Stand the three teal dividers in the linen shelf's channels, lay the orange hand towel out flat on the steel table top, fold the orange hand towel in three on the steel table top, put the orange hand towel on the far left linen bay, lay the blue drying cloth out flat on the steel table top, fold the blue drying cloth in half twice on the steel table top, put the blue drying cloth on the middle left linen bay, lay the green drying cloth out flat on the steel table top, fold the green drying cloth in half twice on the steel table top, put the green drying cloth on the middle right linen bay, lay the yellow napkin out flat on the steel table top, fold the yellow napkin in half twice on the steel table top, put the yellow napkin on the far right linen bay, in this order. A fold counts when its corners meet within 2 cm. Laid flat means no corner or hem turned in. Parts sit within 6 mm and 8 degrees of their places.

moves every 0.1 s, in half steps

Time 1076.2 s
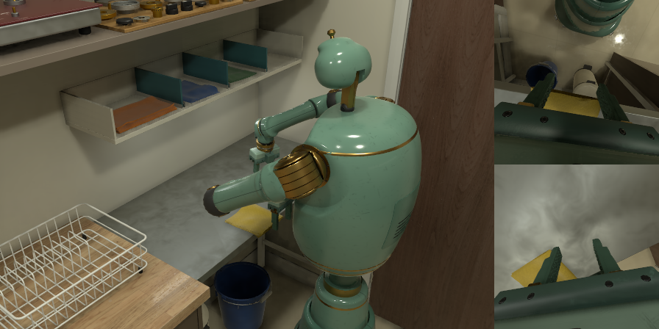C529 R513742672494599509585500553052e583671689 L528755610500600500439500421070e476697559

B439498500
B443498500
B449499500
B458499500
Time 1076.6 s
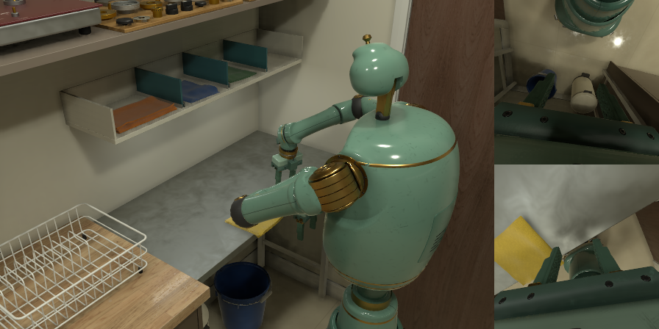C529 R535742656494599509585500553052e603671675 L550755594500600500439500421070e496697544

B471499500
B484499500
hold
hold
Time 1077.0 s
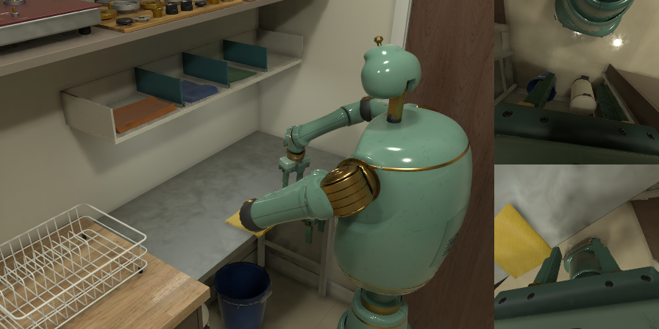C529 R539742653494599509585500553052e609671670 L554755591500600500439500421070e503697540

hold
hold
hold
hold
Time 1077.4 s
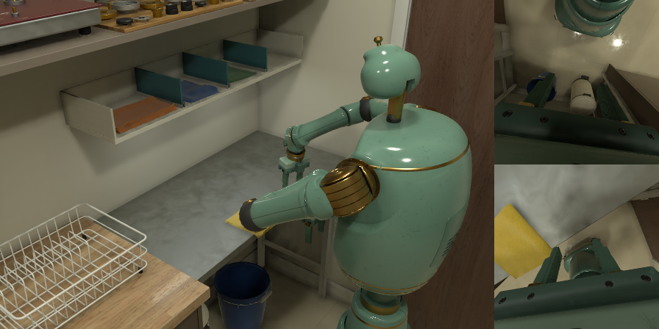C529 R539742653494599509585500553052e609671670 L554755591500600500439500421070e503697540

hold
R500500498499504502500 L494498493500502500500
R501498498495510505500 L488496485500504500500
R501498496494516510500 L482496478500506500500
